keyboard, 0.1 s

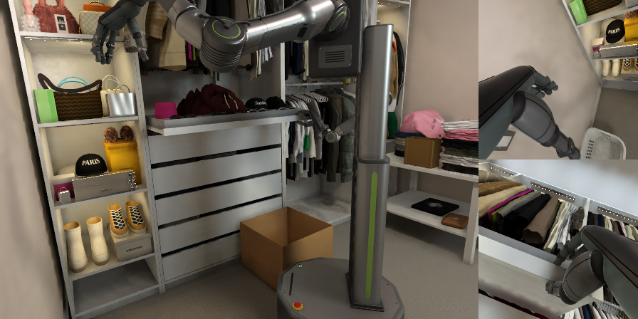R 359 168 1846, -77 1 63, 0 -100 0, 17, tips 19 29 148, 22 75 148, 7 54 74, -12 52 67, -26 49 60. L -350 -121 962, 0 100 0, 97 0 -24, 114, tips 18 13 147, 25 -124 148, 5 -124 149, -15 -125 145, -33 -123 122. Camera 1222, -1 22 98, 100 5 0

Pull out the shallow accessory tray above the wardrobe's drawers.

R> d6 s9 x15
